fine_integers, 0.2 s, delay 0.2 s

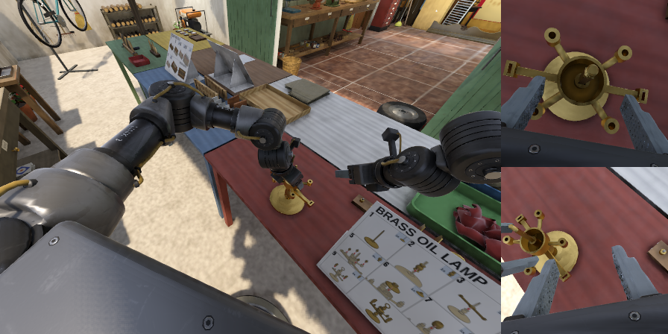R 550 -121 283, 55 31 -77, 49 -87 0, 59. L 558 40 172, 42 -25 -87, -51 -86 0, 84. Base. Camera 123 28 701, 62 24 -75, 36 -93 0
54961,-12082,28341,-27144,-7119,-9688,5926,55809,3994,17246,28076,-7759,7392,8381,0,0,0

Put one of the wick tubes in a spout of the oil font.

54961,-12117,28355,-27146,-7119,-9691,5926,54794,4560,21267,28109,-7771,7344,8381,-9,0,-3
